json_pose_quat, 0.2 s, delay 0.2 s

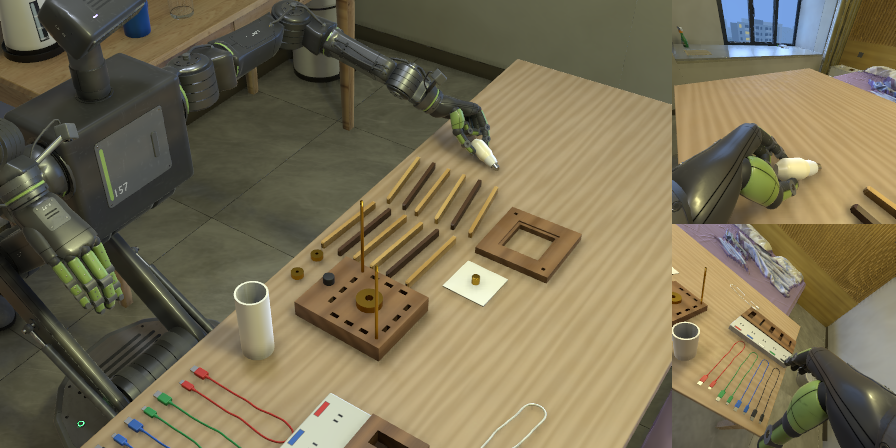R 367 -325 307, 0 0 -100, 100 0 0, 96, tips 15 -12 123, 21 106 124, 4 106 125, -13 107 122, -28 104 102. L 481 639 30, 63 -23 -74, -34 -94 0, 12, tips 16 -27 124, 16 -64 125, 7 -45 63, -10 -42 56, -22 -42 51. Base. Camera 1195 -808 1128, -47 61 -64, 80 59 -3
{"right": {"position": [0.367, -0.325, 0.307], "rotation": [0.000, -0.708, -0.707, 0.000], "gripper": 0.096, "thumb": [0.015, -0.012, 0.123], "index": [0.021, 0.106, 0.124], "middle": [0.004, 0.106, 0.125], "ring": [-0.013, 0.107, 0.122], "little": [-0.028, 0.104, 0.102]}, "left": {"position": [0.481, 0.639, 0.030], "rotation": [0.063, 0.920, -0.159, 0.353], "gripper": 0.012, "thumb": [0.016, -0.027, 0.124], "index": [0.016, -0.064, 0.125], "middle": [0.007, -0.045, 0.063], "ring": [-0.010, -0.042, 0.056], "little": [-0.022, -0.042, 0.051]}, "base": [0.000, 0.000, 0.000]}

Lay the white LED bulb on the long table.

{"right": {"rotation": [0.001, -0.708, -0.707, 0.000]}, "left": {"position": [0.476, 0.641, 0.022], "gripper": 0.000, "thumb": [0.017, -0.043, 0.119], "index": [0.017, -0.048, 0.120], "middle": [0.007, -0.045, 0.062], "ring": [-0.010, -0.043, 0.056], "little": [-0.021, -0.042, 0.051]}}
